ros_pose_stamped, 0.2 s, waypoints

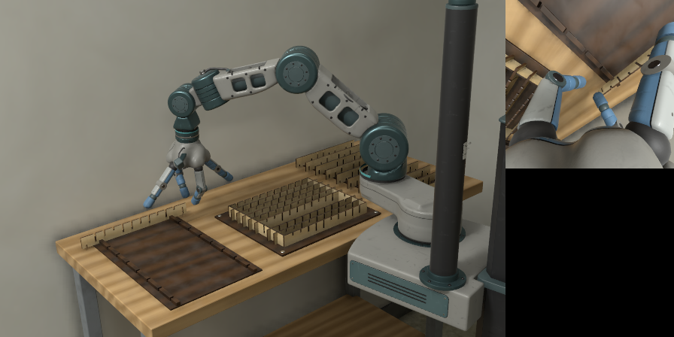R 638 201 76, 7 -1 -100, 98 -17 7, 26, tips 0 -22 157, 124 0 138, 0 22 157, -124 0 138. Base. Camera -581 1227 776, 64 -67 -37, -73 -68 -4
pose: {position: {x: 0.6376, y: 0.2007, z: 0.0761}, orientation: {x: 0.764, y: 0.644, z: 0.021, w: 0.027}}
gripper: {position: 0.0255}
thumb: {thumb_x: 0.0000, thumb_y: -0.0223, thumb_z: 0.1573}
index: {index_x: 0.1237, index_y: 0.0000, index_z: 0.1384}
middle: {middle_x: 0.0000, middle_y: 0.0223, middle_z: 0.1574}
ring: {ring_x: -0.1239, ring_y: 0.0000, ring_z: 0.1382}
base: {forward: 0.0000, left: 0.0000, turn_left: 0.000}

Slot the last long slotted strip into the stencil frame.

pose: {position: {x: 0.6754, y: 0.2505, z: 0.0763}, orientation: {x: 0.764, y: 0.644, z: 0.031, w: 0.035}}
gripper: {position: 0.0253}
thumb: {thumb_x: 0.0000, thumb_y: -0.0220, thumb_z: 0.1573}
index: {index_x: 0.1237, index_y: 0.0000, index_z: 0.1378}
middle: {middle_x: 0.0000, middle_y: 0.0222, middle_z: 0.1571}
ring: {ring_x: -0.1240, ring_y: 0.0000, ring_z: 0.1384}
base: {forward: 0.0001, left: 0.0000, turn_left: 0.000}
